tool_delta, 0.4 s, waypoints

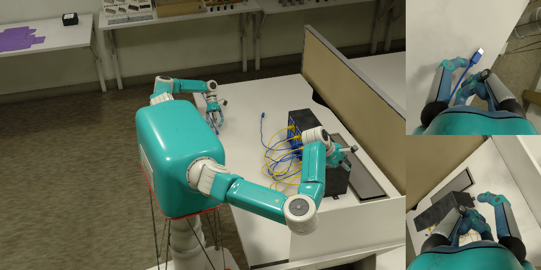R 445 991 1163, 60 77 23, -71 64 -28, 0, tips 0 18 95, 18 0 123, 0 -16 67, -18 0 123. L -12 1270 1871, 10 77 -63, 12 -64 -76, 0, tips 0 -18 95, 19 0 123, 0 16 67, -18 0 123. Base. Camera 2014, -4 58 81, 100 7 0

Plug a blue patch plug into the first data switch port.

R500500500t500506490i500500500m500500509r500500500 L499506528500501499500t500495490i499500499m500500509r500500500 B500500500
